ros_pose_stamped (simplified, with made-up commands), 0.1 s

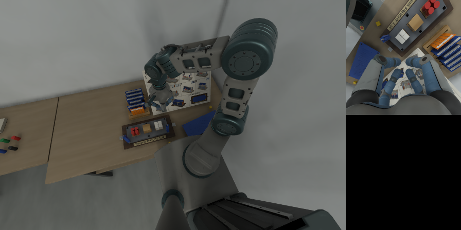R 379 91 196, 2 0 -100, 100 -3 2, 24, tips 0 -22 157, 21 0 157, 0 22 157, -21 0 157. Base. Head -17 62. Camera 2 145 785, 45 -14 -88, -29 -96 0
pose: {position: {x: 0.3789, y: 0.0908, z: 0.1960}, orientation: {x: 0.717, y: 0.697, z: 0.006, w: 0.005}}
gripper: {position: 0.0242}
thumb: {thumb_x: 0.0000, thumb_y: -0.0216, thumb_z: 0.1573}
index: {index_x: 0.0213, index_y: 0.0000, index_z: 0.1572}
middle: {middle_x: 0.0000, middle_y: 0.0216, middle_z: 0.1573}
ring: {ring_x: -0.0215, ring_y: 0.0000, ring_z: 0.1573}
base: {forward: 0.0000, left: 0.0000, turn_left: 0.000}
head: {pan: -0.295, tilt: 1.081}

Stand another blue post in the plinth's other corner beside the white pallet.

pose: {position: {x: 0.4344, y: 0.0906, z: 0.2250}, orientation: {x: 0.717, y: 0.697, z: 0.011, w: 0.011}}
gripper: {position: 0.0240}
thumb: {thumb_x: 0.0000, thumb_y: -0.0211, thumb_z: 0.1574}
index: {index_x: 0.0214, index_y: 0.0000, index_z: 0.1572}
middle: {middle_x: 0.0000, middle_y: 0.0217, middle_z: 0.1573}
ring: {ring_x: -0.0210, ring_y: 0.0000, ring_z: 0.1572}
